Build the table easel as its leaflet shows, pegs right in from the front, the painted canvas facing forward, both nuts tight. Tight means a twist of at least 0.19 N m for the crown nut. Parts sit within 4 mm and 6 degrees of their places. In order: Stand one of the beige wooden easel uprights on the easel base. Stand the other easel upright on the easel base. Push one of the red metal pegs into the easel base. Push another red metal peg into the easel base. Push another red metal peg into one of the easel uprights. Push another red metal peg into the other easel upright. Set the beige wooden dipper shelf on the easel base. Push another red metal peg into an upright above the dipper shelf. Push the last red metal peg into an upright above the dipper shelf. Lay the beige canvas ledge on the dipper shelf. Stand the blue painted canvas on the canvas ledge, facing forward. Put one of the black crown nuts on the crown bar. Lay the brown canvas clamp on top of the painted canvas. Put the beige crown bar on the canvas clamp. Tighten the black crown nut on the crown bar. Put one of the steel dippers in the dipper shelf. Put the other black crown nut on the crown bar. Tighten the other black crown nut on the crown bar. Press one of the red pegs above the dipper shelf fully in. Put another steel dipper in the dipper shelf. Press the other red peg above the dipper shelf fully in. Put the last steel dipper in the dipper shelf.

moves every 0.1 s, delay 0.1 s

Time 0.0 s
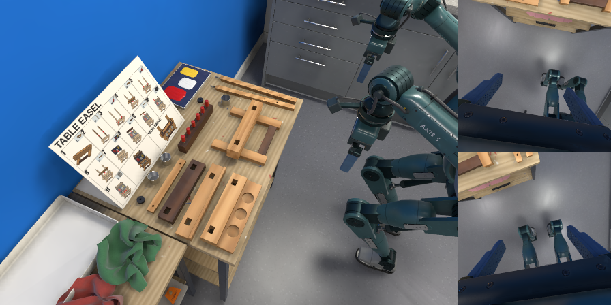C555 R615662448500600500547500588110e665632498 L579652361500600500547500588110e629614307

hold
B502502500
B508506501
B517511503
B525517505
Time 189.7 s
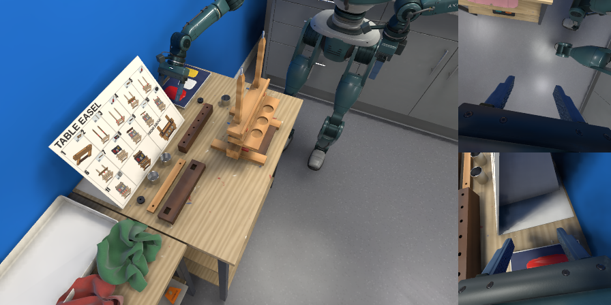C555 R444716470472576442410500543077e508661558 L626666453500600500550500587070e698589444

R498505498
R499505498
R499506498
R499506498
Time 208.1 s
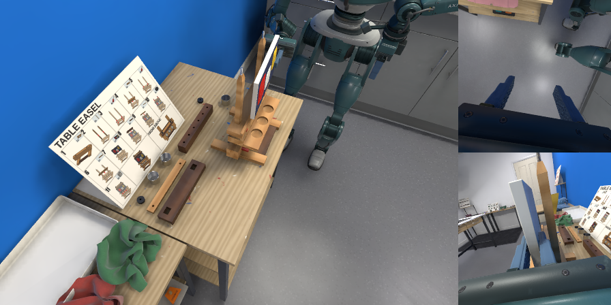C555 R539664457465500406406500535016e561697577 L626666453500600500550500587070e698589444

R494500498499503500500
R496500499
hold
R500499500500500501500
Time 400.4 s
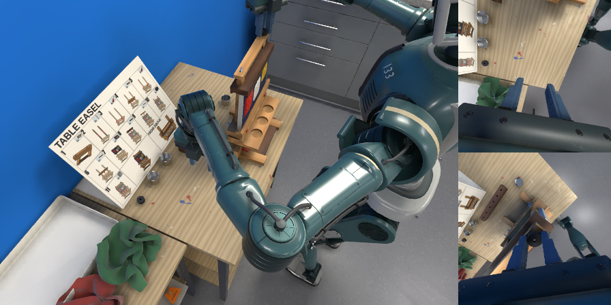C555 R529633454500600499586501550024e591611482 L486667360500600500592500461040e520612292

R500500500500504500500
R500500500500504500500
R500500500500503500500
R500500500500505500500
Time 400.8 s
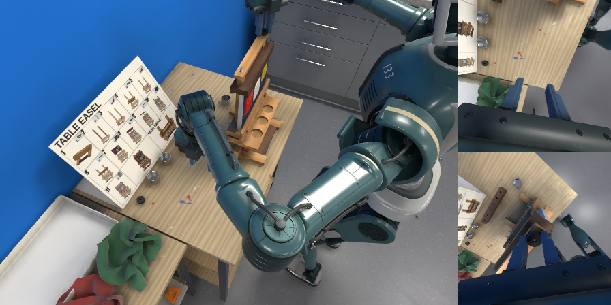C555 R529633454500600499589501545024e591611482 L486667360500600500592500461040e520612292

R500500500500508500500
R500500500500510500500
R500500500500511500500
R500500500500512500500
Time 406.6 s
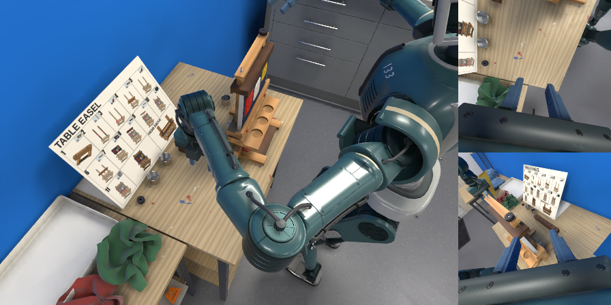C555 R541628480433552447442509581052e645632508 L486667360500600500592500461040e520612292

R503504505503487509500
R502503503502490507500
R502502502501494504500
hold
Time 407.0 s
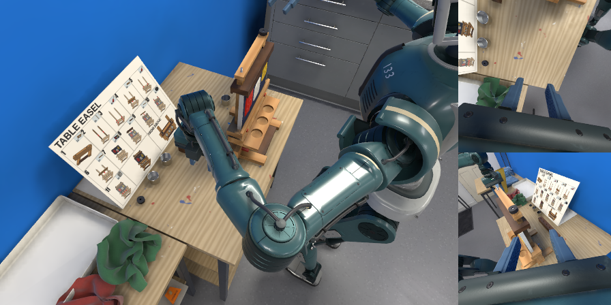C555 R542629482436547439431500573052e645635507 L486667360500600500592500461040e520612292

hold
hold
R497505500501501499500
R493513502501501498500e497499500
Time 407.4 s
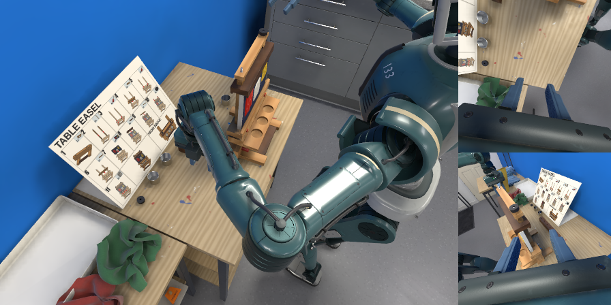C555 R542630482437548439431500572052e644635507 L486667360500600500592500461040e520612292

R487525504502502496500
R483534506504504495500
R480541507505505494500
R479545508505505493500
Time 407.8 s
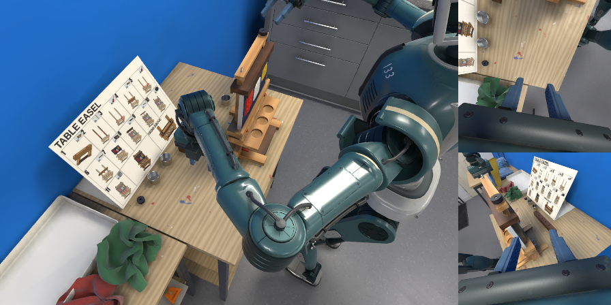C555 R536641484437554444434501575052e642636507 L486667360500600500592500461040e520612292

R479547509505505493500
R478547509505505493500e481506495
R478546508506505493500
R479544506506505493500
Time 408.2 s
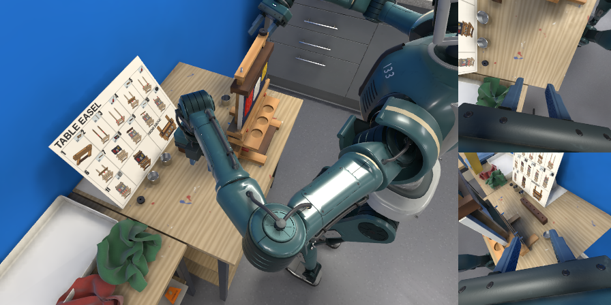C555 R526661487440564452439502579052e634640504 L486667360500600500592500461040e520612292

R480542501505505493500
R481541498505504494500
R483541494504504495500
R484540492504504495500
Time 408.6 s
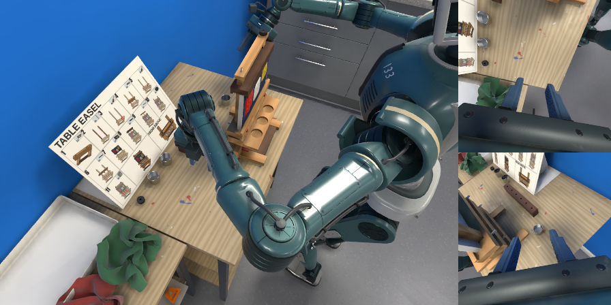C555 R517682487444574462445502583052e622645499 L486667360500600500592500461040e520612292

R484540491504504495500e479507489
R484540491504504495500
R485538491504504495500
R487535491504503496500
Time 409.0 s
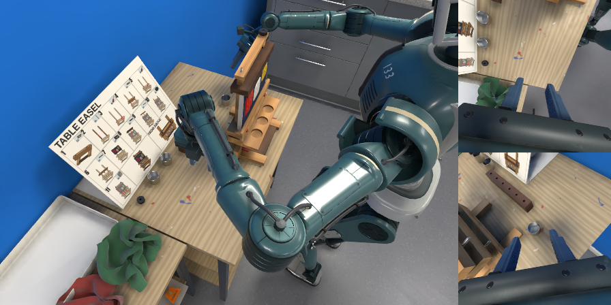C555 R511697484448579468449501586052e615648495 L486667360500600500592500461040e520613292

R490529491503502498500
R493523492501501499500
R496516495
R498509498
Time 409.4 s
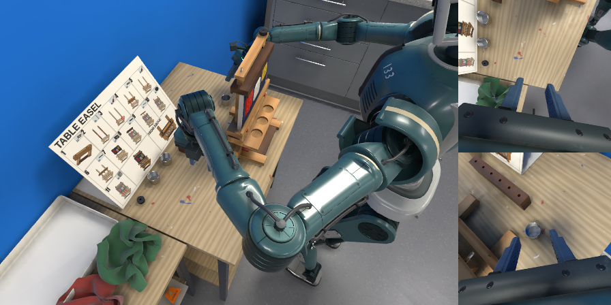C555 R507709480450582472451500587052e609652489 L486667360500600500592500461040e520612292

R499504499
hold
R500500500
hold
R500500500500500500503
R499502499
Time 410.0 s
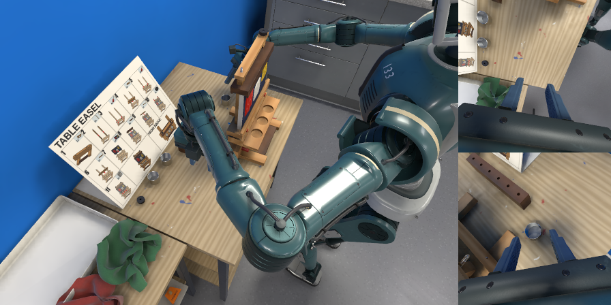C555 R506711479450582472451500587052e608653488 L486667360500600500592500461040e520612292

R498506498500500500497
R496511496
R494514495500500499493
R493516494
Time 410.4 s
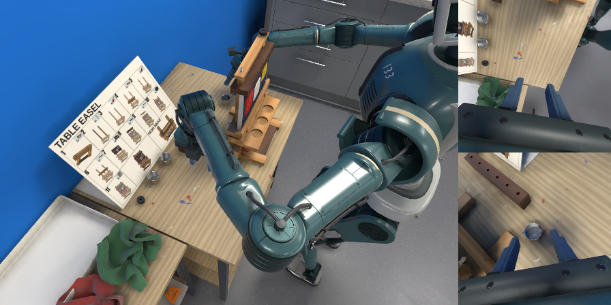C555 R505713479450582472451500587055e606654486 L486667360500600500592500461040e520612292

R493516493
R494515495
R496513496
R497511497
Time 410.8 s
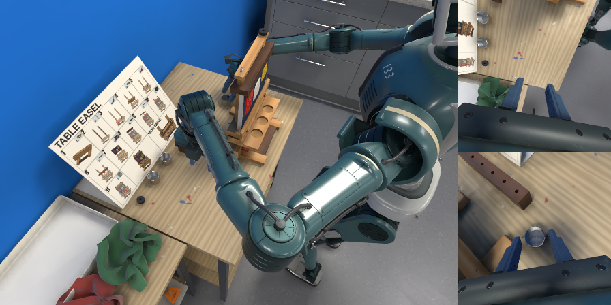C555 R503720476450582472451500587048e602656481 L486667360500600500592500461040e520612292

R497509498
R498506500
R498504499
hold
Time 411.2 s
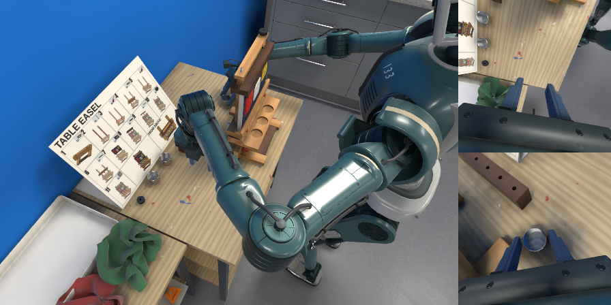C555 R501724475450582472451500587048e599658477 L486667360500600500592500461040e520612292

hold
hold
R500500501500500500483
hold
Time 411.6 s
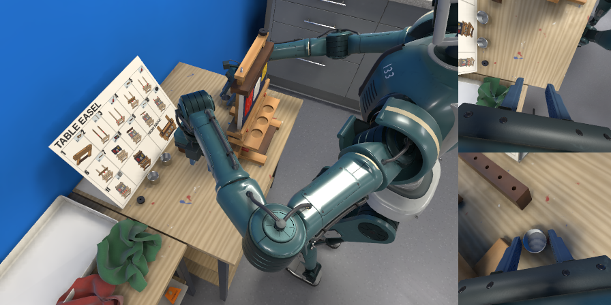C555 R501725475450582472451500587048e599658477 L486667360500600500592500461040e520612292

hold
hold
hold
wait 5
R501496500
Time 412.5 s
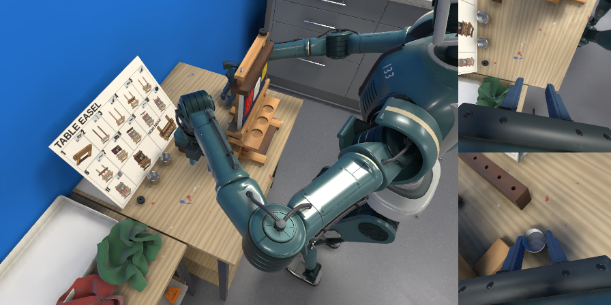C555 R501725475450582472451500587036e599658477 L486667360500600500592500461040e520612292

R502491502
R504484506
R506477510e511489519
R511470518e516486524
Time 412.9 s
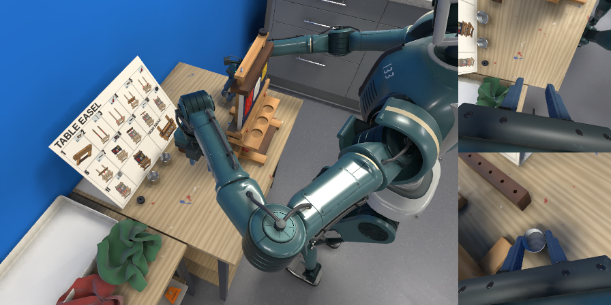C555 R503718477450582472451500587036e602655482 L486667360500600500592500461040e520613292

R517467523500501500500e522486526
R525469522500503500500e531488528
R532473518500504500500e539489529
R540477511499506500500
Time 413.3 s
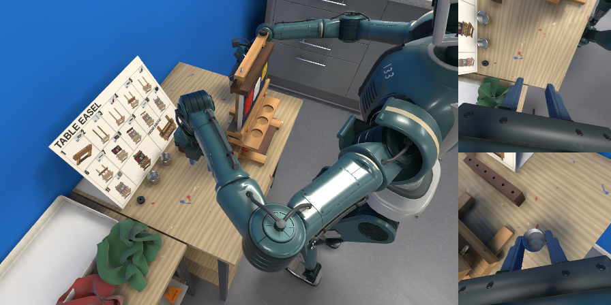C555 R513705487449582475455499589036e615650494 L486667360500600500592500461040e520613292

R546480506499509500500
R548482499499510500500
R546483493500511500500
R543484486500512500500
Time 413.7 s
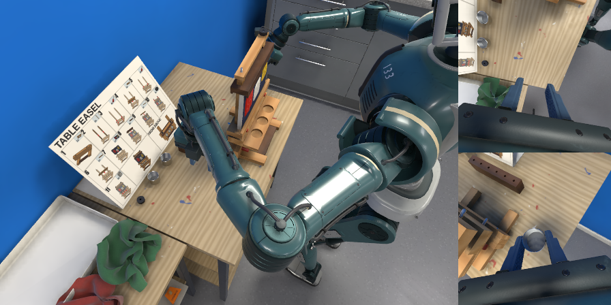C555 R531697487446582481466500594036e632647502 L486667360500600500592500461040e520613292

R541485481499513500500
R539487478499513500500
R535488478499512500500
R525491482500509500500
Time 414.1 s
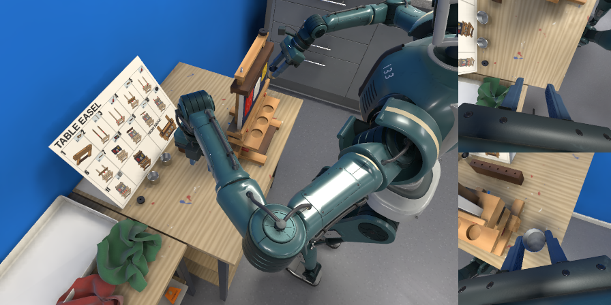C555 R550690478442581493487500599036e653643505 L486667360500600500592500461040e520613292

R516495488500506499500
R507498494
R502499498
hold
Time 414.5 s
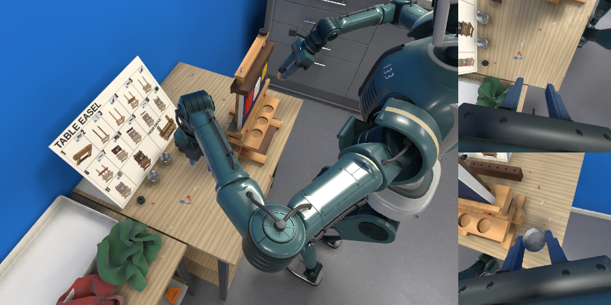C555 R554689475443582496493500600036e655643505 L486667360500600500592500461040e520613292

R500500500
hold
B498504495
B495510485
B492517474
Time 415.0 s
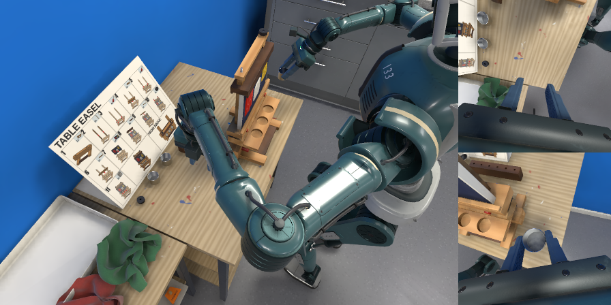C555 R555689475443582496493500600036e656642505 L486667360500600500592500460040e519613292

B489524466
B487529459
B486532454
B485534451
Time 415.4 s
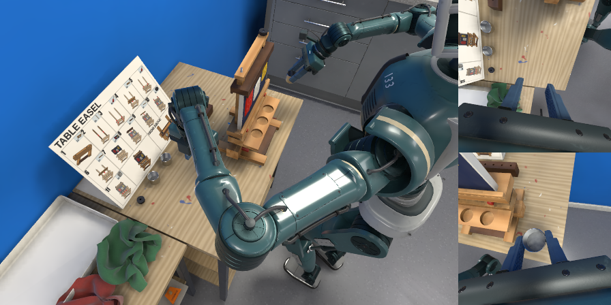C555 R563689470443582503504500600036e666642491 L482667364500600500587500451040e509613292

B485534450
B486532452
B487529457
B489525465
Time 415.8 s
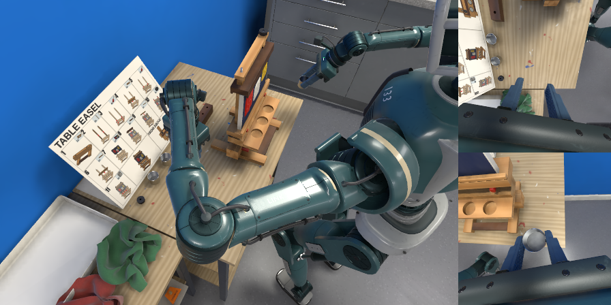C555 R573689463444582511519500598036e678642468 L477667370500600500579500438040e493613295

B491519473
B494511483
B498504493
hold
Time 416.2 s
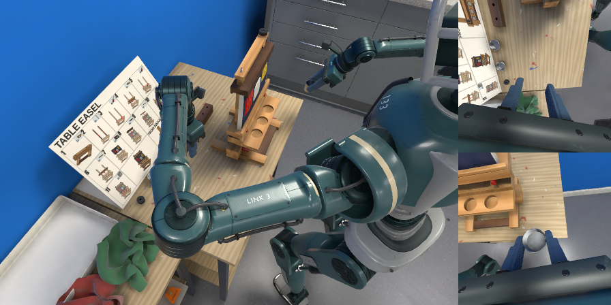C555 R578689459445582515526500597036e683643454 L475667372500600500574500433040e484613298

hold
hold
hold
hold
hold
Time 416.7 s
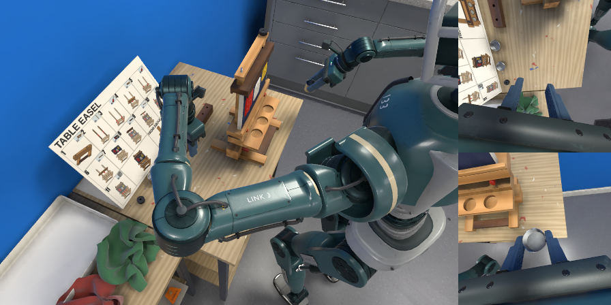C555 R578689459445582515526500597036e683642454 L475667373500600500574500433040e484613298

L497502500500498500500
L493505499500495500505
L489509497500490500500
L485513496500486500500
L482515496500484500497
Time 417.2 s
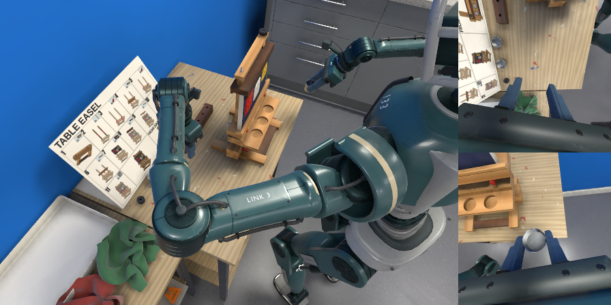C555 R578689459445582515526500597036e683643454 L472670372500600500581500441045e484614297

L480516496500483500500
L479517495500482500500
L479517495500482500500
L480517496500482500500
